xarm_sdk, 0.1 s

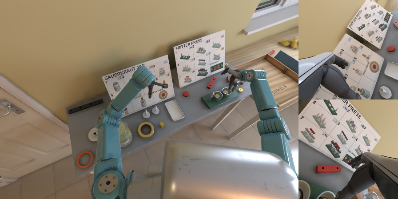R 722 -351 111, 13 3 -99, 97 20 14, 96, tips 15 -12 123, 21 106 124, 4 107 125. L 542 148 254, 0 0 -100, -100 0 0, 96, tips 15 12 123, 21 -106 124, 4 -106 125. Base. Camera 81 110 846, 54 6 -84, 5 -100 -4
right.set_servo_cartesian([721.7, -350.8, 110.6, 172.2, 0.1, 101.7])
right.set_gripper_position(850)
right.move_thumb(15.0, -12.1, 122.7)
right.move_index(21.2, 105.8, 124.2)
right.move_middle(3.6, 106.6, 124.8)
left.set_servo_cartesian([541.8, 148.4, 253.5, -180.0, 0.0, -90.0])
left.set_gripper_position(850)
left.move_thumb(15.2, 12.0, 123.1)
left.move_index(21.2, -105.7, 124.2)
left.move_middle(4.1, -106.2, 125.3)
base.move(0.0, 0.0, 0.0)

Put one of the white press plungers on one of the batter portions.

right.set_servo_cartesian([721.0, -347.7, 121.6, 172.2, 0.1, 102.2])
right.set_gripper_position(824)
right.move_thumb(15.0, -4.1, 123.7)
right.move_index(21.2, 97.8, 125.2)
right.move_middle(3.6, 100.6, 124.8)
left.set_servo_cartesian([541.7, 156.5, 253.5, -180.0, 0.0, -90.0])
base.move(0.0, 0.1, 0.0)
